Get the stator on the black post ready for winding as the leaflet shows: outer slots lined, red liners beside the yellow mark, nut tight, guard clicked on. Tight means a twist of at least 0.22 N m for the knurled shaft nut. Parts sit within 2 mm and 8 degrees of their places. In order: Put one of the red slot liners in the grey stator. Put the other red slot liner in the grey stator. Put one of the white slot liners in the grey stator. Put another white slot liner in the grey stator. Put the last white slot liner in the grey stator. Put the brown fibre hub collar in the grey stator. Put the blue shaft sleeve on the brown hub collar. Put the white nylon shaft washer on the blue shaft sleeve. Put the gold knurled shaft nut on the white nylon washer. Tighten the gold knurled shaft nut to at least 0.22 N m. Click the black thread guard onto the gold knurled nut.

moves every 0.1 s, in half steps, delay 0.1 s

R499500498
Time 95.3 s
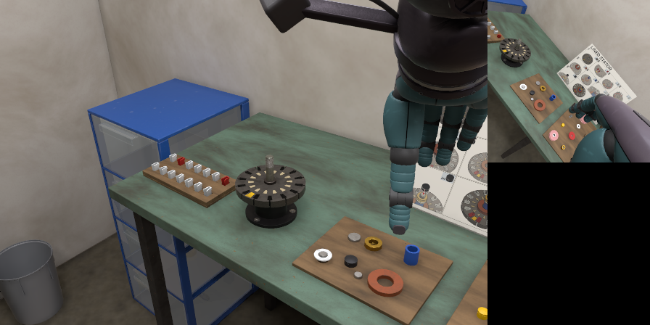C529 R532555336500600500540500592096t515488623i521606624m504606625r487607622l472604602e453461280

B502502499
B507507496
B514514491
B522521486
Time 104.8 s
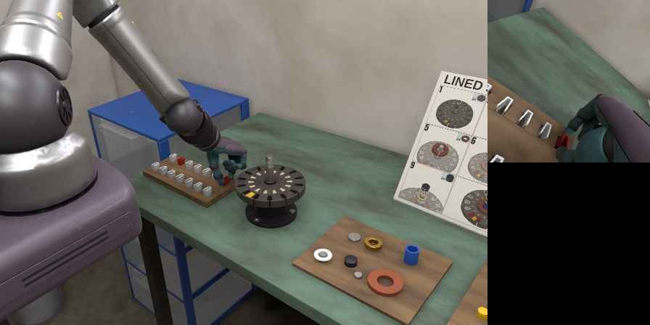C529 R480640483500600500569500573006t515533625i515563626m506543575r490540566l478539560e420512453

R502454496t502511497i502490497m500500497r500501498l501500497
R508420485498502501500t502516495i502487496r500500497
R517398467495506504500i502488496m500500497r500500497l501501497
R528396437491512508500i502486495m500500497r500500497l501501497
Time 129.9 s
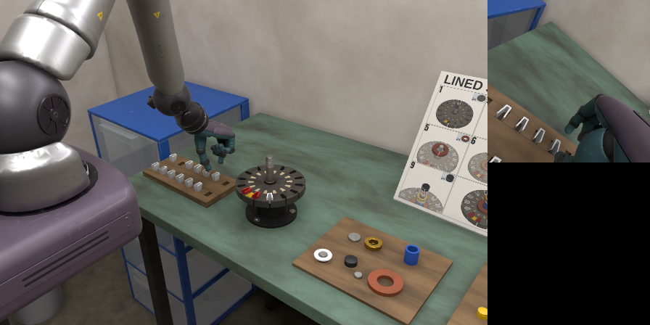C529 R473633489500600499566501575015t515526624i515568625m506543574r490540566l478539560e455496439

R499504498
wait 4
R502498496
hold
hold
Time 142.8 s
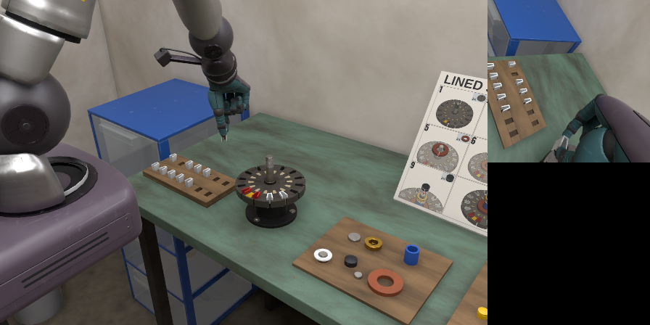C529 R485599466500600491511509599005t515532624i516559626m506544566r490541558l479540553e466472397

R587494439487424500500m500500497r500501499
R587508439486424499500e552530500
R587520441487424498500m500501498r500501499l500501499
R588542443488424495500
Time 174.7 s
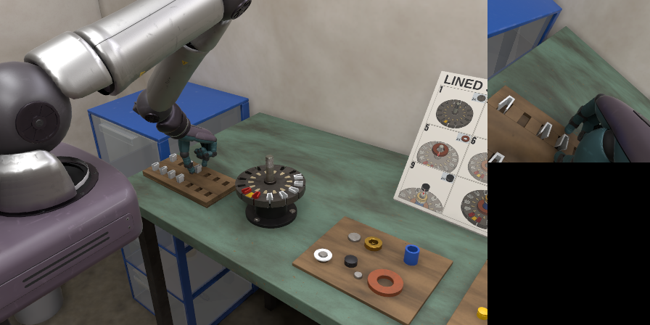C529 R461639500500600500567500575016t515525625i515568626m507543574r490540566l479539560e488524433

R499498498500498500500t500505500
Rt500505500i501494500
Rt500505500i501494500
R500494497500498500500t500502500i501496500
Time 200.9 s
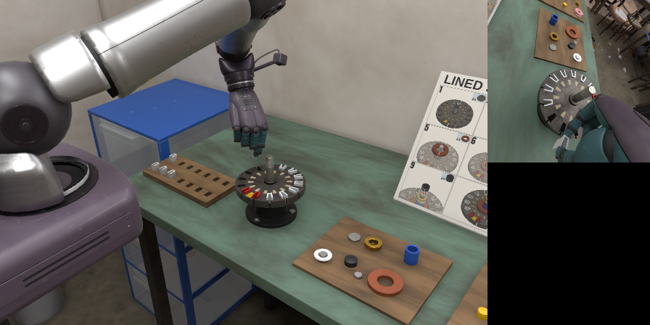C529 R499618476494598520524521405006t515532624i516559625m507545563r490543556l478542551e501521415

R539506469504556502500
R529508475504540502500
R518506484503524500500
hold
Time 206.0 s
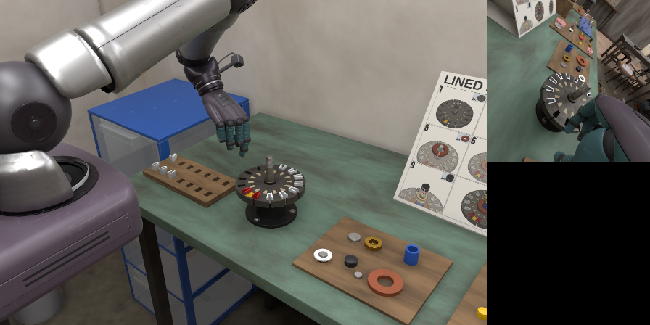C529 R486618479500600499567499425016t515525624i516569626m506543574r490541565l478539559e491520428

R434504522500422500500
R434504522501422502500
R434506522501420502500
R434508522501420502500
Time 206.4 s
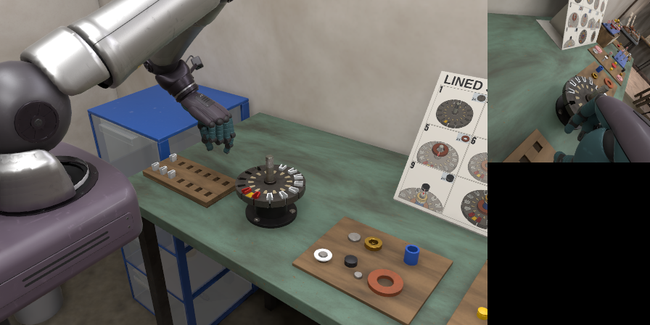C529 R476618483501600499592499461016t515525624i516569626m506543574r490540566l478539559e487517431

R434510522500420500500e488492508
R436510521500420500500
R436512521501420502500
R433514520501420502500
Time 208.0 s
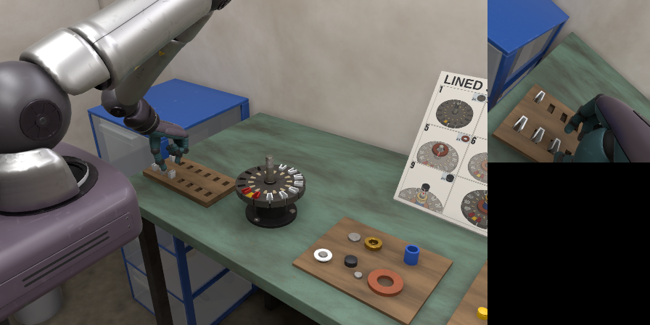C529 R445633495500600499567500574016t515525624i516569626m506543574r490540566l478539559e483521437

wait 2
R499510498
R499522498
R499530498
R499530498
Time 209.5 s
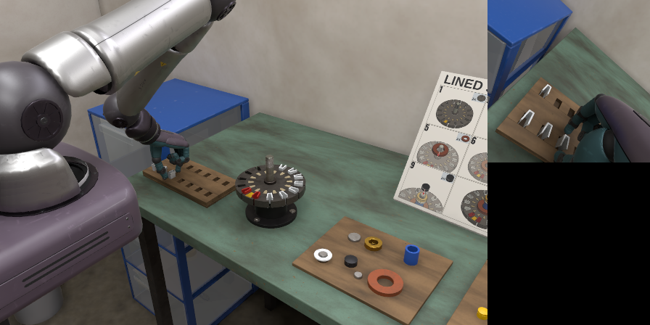C529 R445639495500600499567500574013t516527625i516566626m506543574r490540566l478539559e482526439

Rt499505500i500493500
R500498497503502500500i500494500
R500494497t500502500i500496500
R500478497t501505498i501494497m500500499
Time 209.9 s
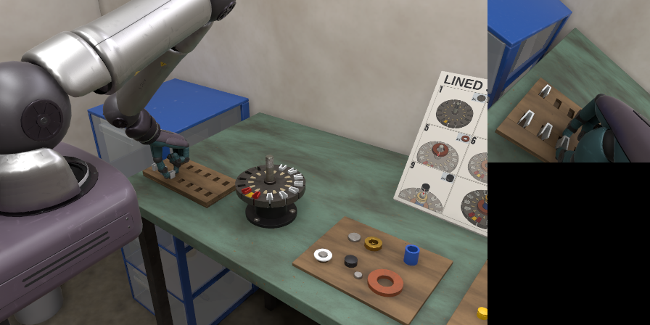C529 R445639495500600500567500574007t515531625i515561626m506543574r490540566l478539559e482526439

R503458497500504500500t502511496i502489495m500500497r500500497l501500498
R516434491498514501500t502516495i503485494e509452474
R534420484497528503500i502487495m500500497r500500497l501501497e516446463
R550424475495548504500t501515496i502487496m500500497r500500497l501500497
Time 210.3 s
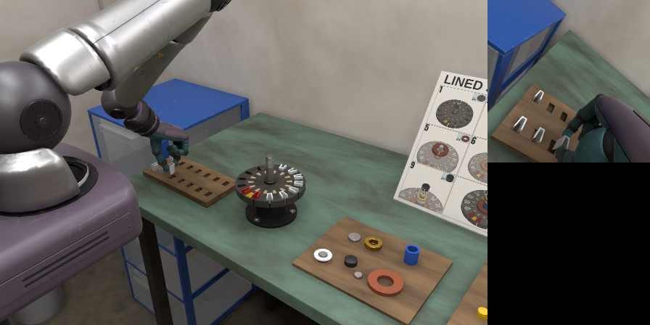C529 R446633494500600500571500571005t515532624i516559625m506544572r490540563l479539558e482522437

R562438471495562507500m500500497r500500497
R566456470494570508500m500500497r500500497l500500498
R569468470494574508500t501513496i502485495m500500497r500500497l500500498
R568474468497574508500
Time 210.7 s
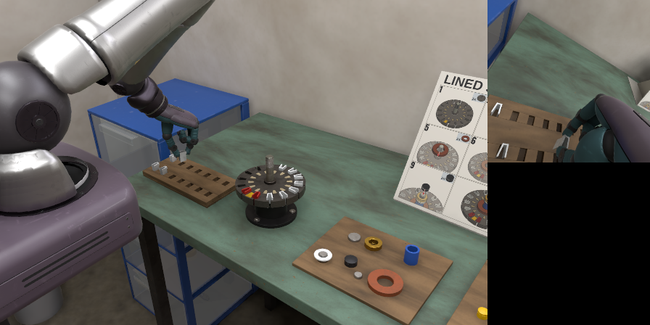C529 R456623490496600498590505544005t515533624i516560626m506544568r490540560l479539555e485515431

R569478467497574508500m500500497r500501497l500501498
R568482466498574507500e526502472
R568486466499576508500m500500497l500501498
R568488466499576508500
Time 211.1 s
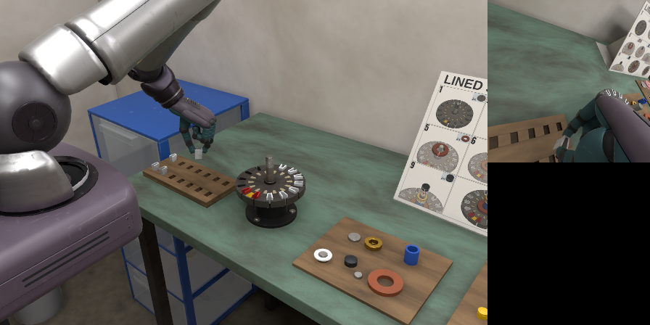C529 R467620485490600500599510503005t515532624i516560626m506544565r491541557l479540552e488513427

R566488467501574510500m500501498r499501499l500501499
R568488466501574510500
R568490466502574509500
R568494466504574507500r500502499
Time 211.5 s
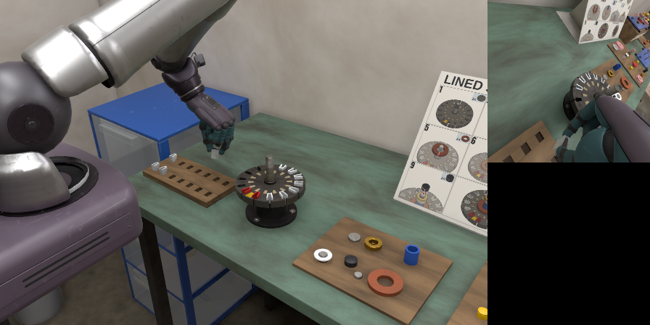C529 R477618481486599505592515463005t515532624i516560626m506545563r490542556l478541551e493514422

R567496464504574507500
R567496464505576506500
R565498465505574506500e533516459
R562500468505568506500
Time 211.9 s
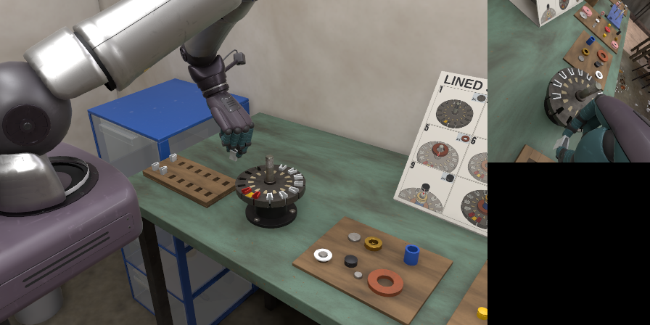C529 R488617476486598514568520429005t515532624i516560626m506545563r490543556l478541551e497515416

R558502469505562506500
R547504475505548503500
R536506480504536502500
R522506486
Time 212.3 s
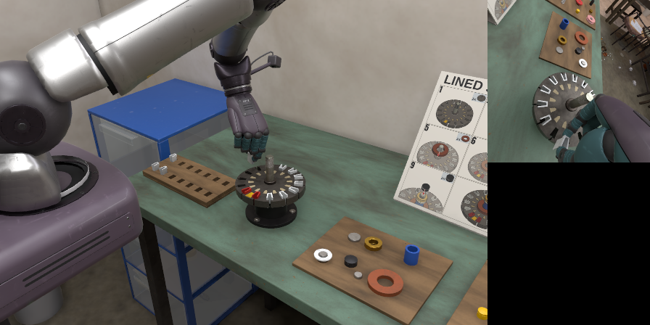C529 R497618472489597521540523412005t515532624i516560626m506545563r490543556l478541551e502517410

R513504491
R506502495500504500500
hold
hold
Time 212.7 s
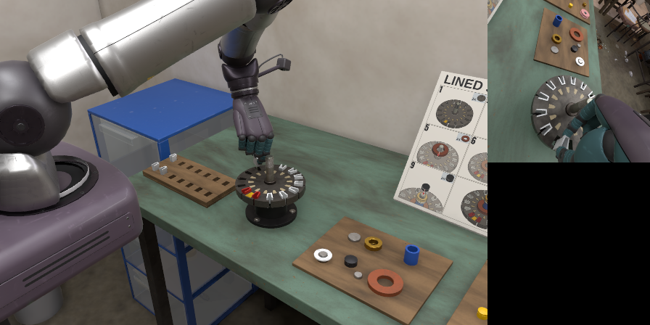C529 R500619470490597522534524409005t515532624i516560626m506545563r490543556l478541551e503518408

hold
R500504500
R500508500
R500512500
R502512496
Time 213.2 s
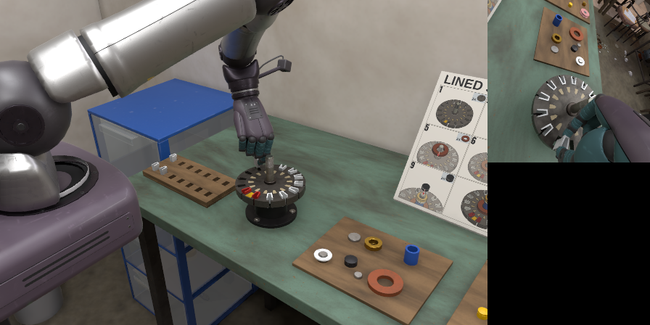C529 R500620471490597522534524409005t515532624i516560626m506545563r490543556l478541551e503518408

R502508490
R502504487
R502502487496500498500
R502500493492500497500
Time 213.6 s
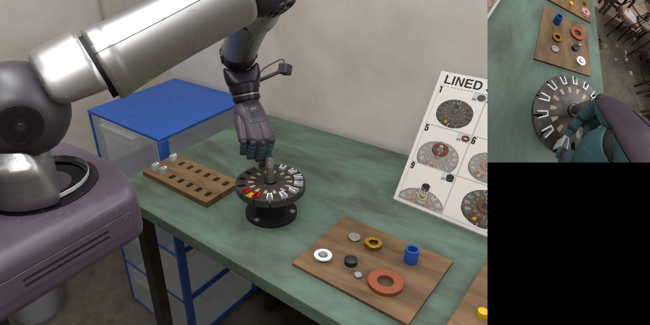C529 R500621470490597522534524409005t515532624i516560626m506545563r490543556l478541551e504519408

R500502500482500492500
R495504507475500490500t502514495i502486495
R495506510471500488500
R493506511471500488500
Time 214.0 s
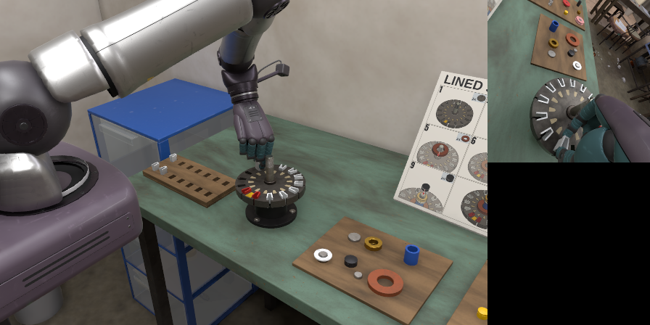C529 R500622469494599512535513407006t515532624i516559625m506545563r490543556l478541551e502520413

R497508508475500490500
R497510505484500493500
R497508503
hold
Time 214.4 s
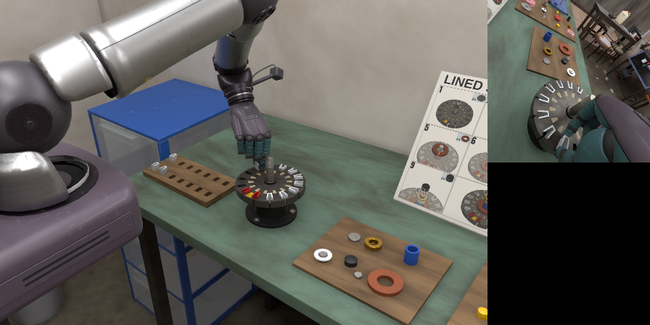C529 R500623471499600499535500406005t515532624i516559625m506545563r490543556l478541551e498524422

R499502498499500498500
hold
hold
hold
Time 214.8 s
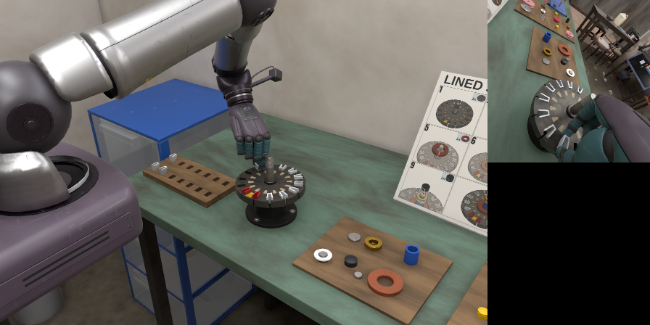C529 R500624471500600498535498406005t515532624i516560626m506545563r490543556l478541551e497525423

Rt501510498i501490497
R499498498t500503499i500497499
R499498498500498500500t500499500i500501500
R499496498t500497500i500503500
R493480501500492500500t500495500i499506500m500500501
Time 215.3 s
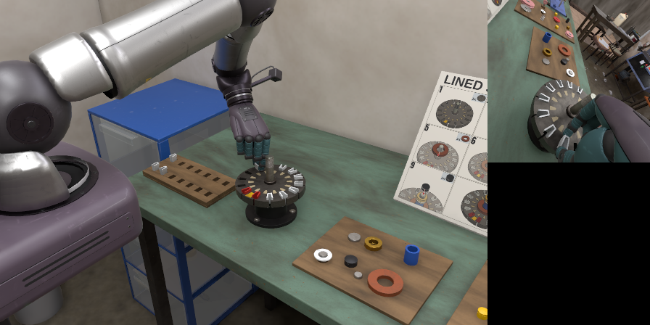C529 R500624471500600498536498407007t515532624i515561626m506545563r490543556l478541551e497525423

R481464506501486502500t500493500i499508499m500501504r500499502l501498503
R459460517501466502500t500496500i500506499m500500505r500498506l500498505
R438468526501446502500i500502500m500497506r500498504l500499504
R424480534500430500500m500498506r500498506l500500502
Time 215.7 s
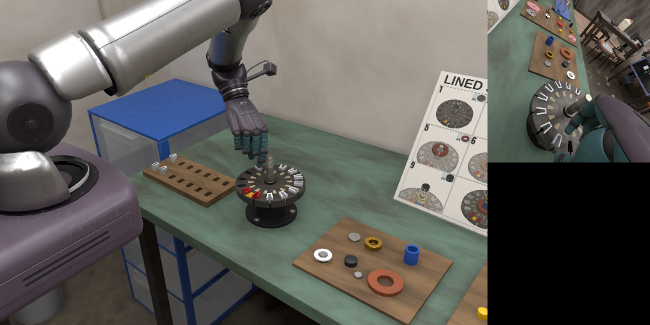C529 R498620472500600498543499410017t515525624i515568625m507545566r490542558l479540554e496522423

R418488536502424499500m500500504r500499505l500500502
R416494538502422499500m500501504
R419496538503422500500
R419498538501420502500r500500501l501500502
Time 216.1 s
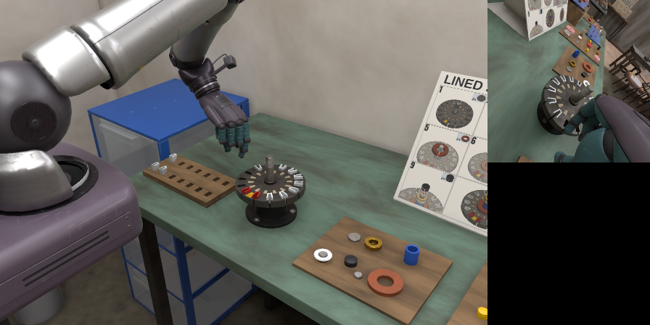C529 R485617478500600499575499433016t515525624i515569626m507544572r490540565l478539557e490517428

R421500536501420502500r500500501e473490521
R418502536500420500500e474494522
R418506533500422500500l500500501
R418508533500422500500
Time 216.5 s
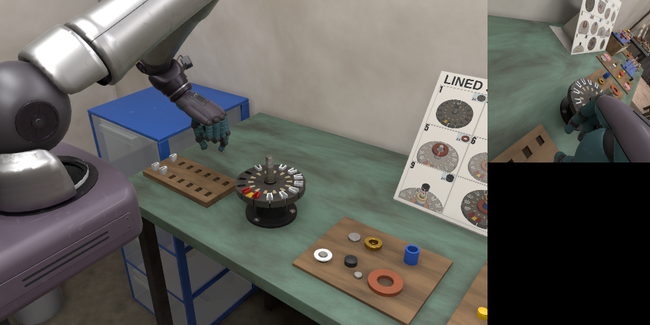C529 R474618484500600499594499467016t515525624i515569626m507544574r490540566l479539558e485515431

R419512535501420502500
R421514536501420502500
R421518536501420502500
R421524536501422502500
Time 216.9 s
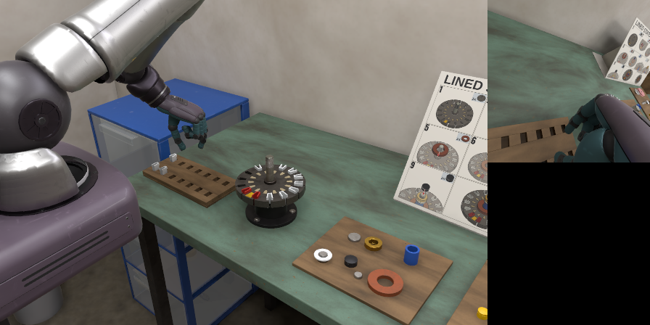C529 R459620491500600499599500516016t515525624i515569626m507544574r490540566l479539559e481514435

R421532534501422502500e487518519
R422542532501426502500e490528522
R431550530501434502500e491536523
R449552523501452502500e491538523
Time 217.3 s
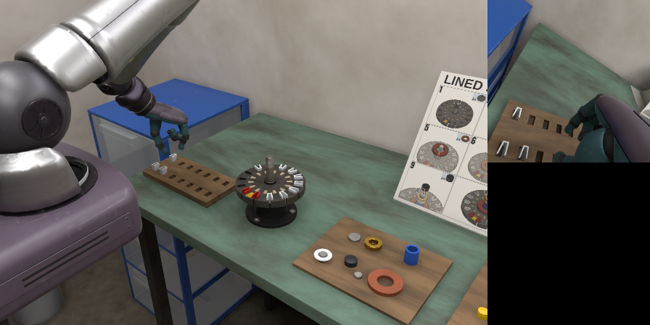C529 R446625497500600499583500556016t515525624i515569626m507544574r490540566l479539559e479516438

R468548515501470502500e494538521
R484534506
R493520501
hold
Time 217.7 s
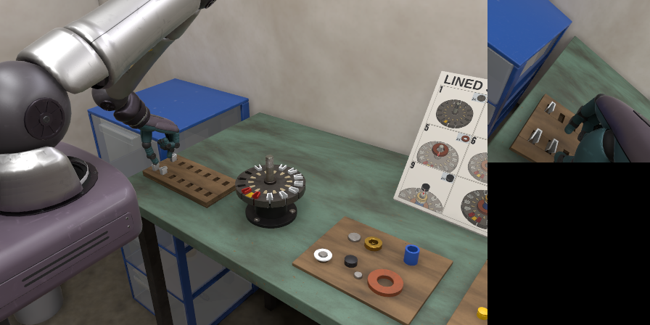C529 R439632500500600499568501573016t515525624i515569626m507544574r490540566l479539559e477521441

hold
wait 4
R502498496
hold
hold
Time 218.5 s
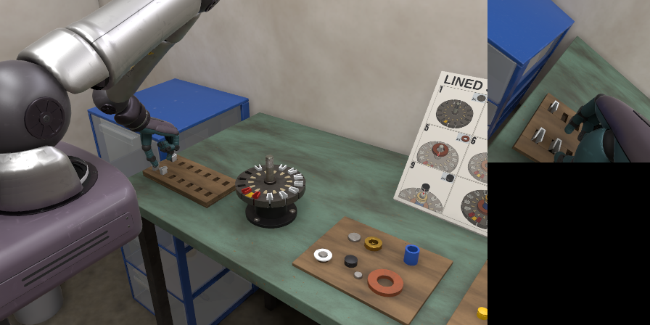C529 R439634500500600500568501573016t515525624i515569626m507544574r490540566l479539559e477522442

hold
hold
R502510499
R500522500502498499500
R500530500
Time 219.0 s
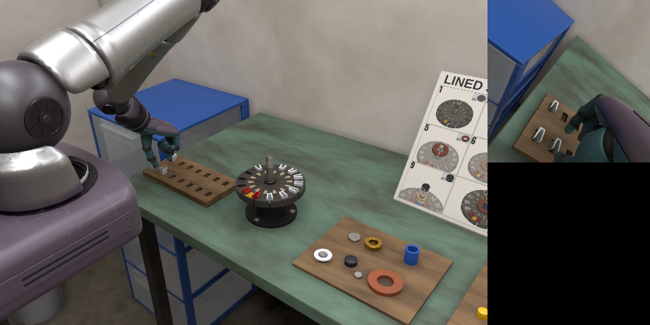C529 R439634500500600500568500573016t515525624i515569626m507544574r490540566l479539559e477523442

R500528497
R500522497
hold
hold
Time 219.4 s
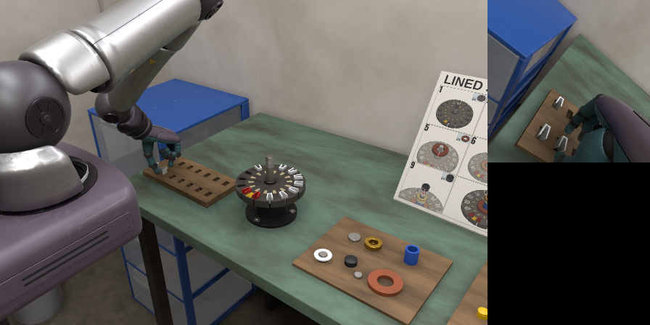C529 R439639501500600500567500574016t515525624i515569626m507544574r490540566l479539559e477526443

hold
R500500497
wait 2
Rt500504500i500494500
hold
R500498497500502500500t500504500i500494500
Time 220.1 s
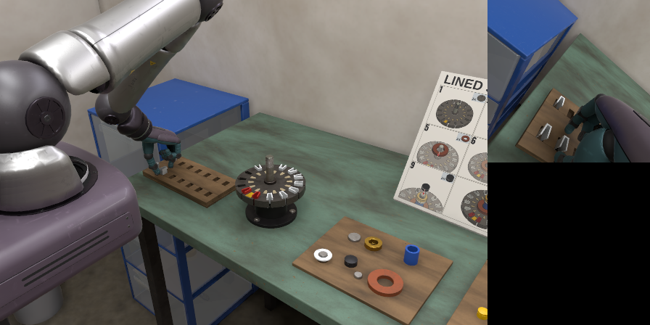C529 R439639501500600500567500574015t515526624i515568626m507544574r490540566l479539559e476527444

Rt500503500i501494500
Rt500503500i501494500
R500496497500502500500t500503501i501495500
R499478498t500502500i500496499
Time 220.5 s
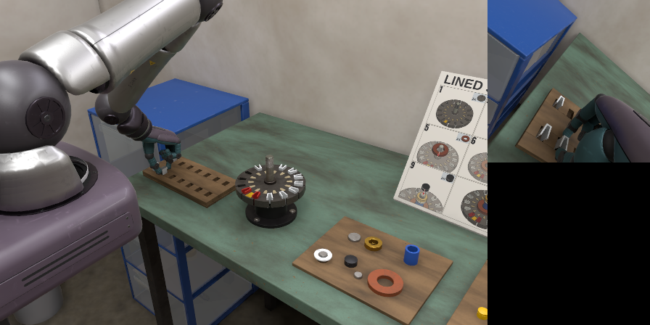C529 R439639501500600500568500574008t515530624i516560626m507544574r490540566l479539559e476527444

R502458496500504500500t500508498i501491497m500500498r500500498l500500499
R516432489498512501500t501513495i502487494m500500497r500500497l501500497
R537416476497526503500t501515495i502487495m500500497e523440459
R561418464495544507500t502516495i503485495m500500497r500500497e535446449
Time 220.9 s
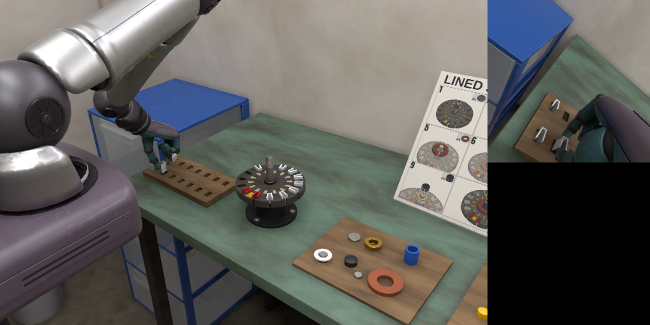C529 R440634500500600500570500572006t515530624i516558625m507544572r490540564l479539558e477523442

R576432453494560508500m500500497r500500497l500500498
R584450447495568510500m500500497l500500498
R587462444495572510500m500500497r500500497l500500498
R588470443495574510500m500500497r500500497l500501498
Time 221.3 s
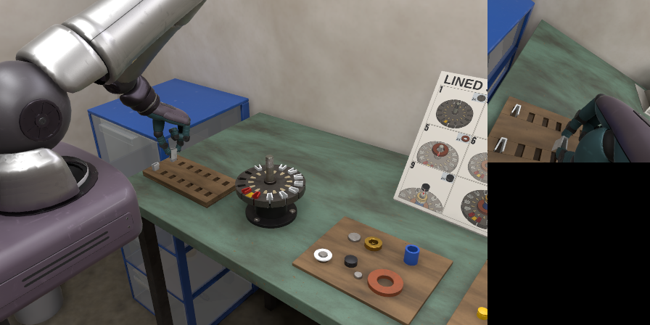C529 R450623494496600498587505549005t515531624i517558626m507544569r490540561l479539555e482514434

R587476441493574511500
R587480441496574511500m500500497r500501498l500501498
R588486443498574513500
R591488443499574511500e546500443
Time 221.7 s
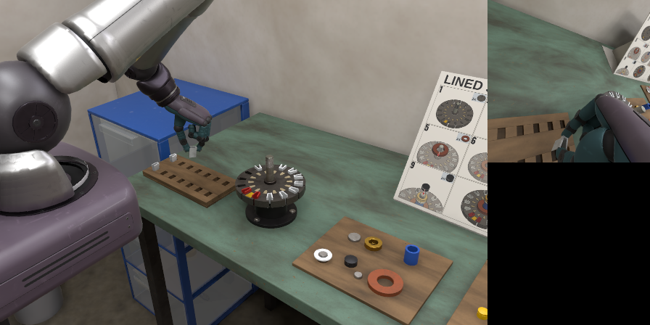C529 R464619485489599499599511510006t515531624i517558626m507544565r490540558l479540553e488511426

R592492442500574513500t503515496m500501498r499501499l500501499
R591494440502574511500
R588496440503574510500
R582498445503568510500r500501499
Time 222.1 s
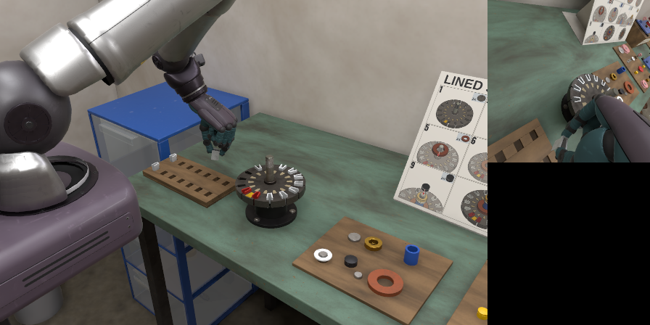C529 R477617478483599504595517474006t515531624i517558626m507545563r490541557l478541552e495511416

R573502450504562507500
R558506461502548506500
R542508469503534503500
R526508481501520502500
